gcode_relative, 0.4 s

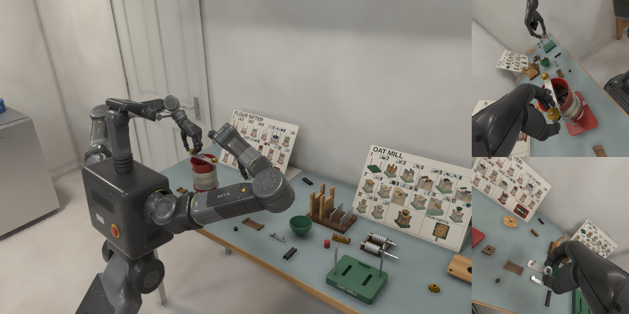R 396 -199 282, 0 -1 -100, 100 -4 0, 15, tips 15 32 124, 24 62 125, 5 61 125, -10 43 56, -22 42 51. L 447 198 245, -1 -2 -100, -13 99 -2, 33, tips 15 -22 125, 24 -71 126, 7 -71 126, -10 -39 65, -22 -40 58. Base. Camera -492 -1056 991, 62 64 -46, 70 -71 -6

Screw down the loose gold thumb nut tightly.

T1 G91 G1 X-0.4 Y0.3 Z0.2 A0.0 B0.0 C0.0 S0.2
T2 G91 G1 X-1.5 Y0.8 Z0.5 A0.2 B0.2 C33.9 S33.6
T2 M100 (ring) 0.0 -1.0 0.5
